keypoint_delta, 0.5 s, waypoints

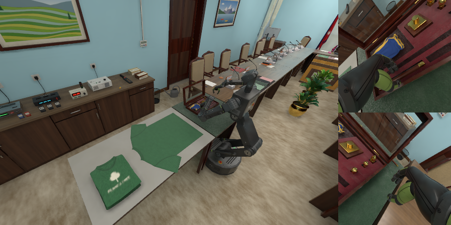R 732 1035 1818, 0 100 0, -83 0 56, 40, tips 15 20 125, 24 74 126, 7 74 125, -10 40 66, -21 39 60. L 501 1104 1481, 14 98 -15, 66 -20 -73, 26, tips 15 -26 124, 23 -67 125, 6 -67 125, -10 -40 64, -21 -39 59. Base. Camera 1147, 2 62 79, 100 -4 0

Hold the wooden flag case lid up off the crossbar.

R500500500504499497497500502t500500500i500500500m500500500r500500500l500500500 L496435509499500505506498499t500501501i500500501m500500500r500500501l500500501
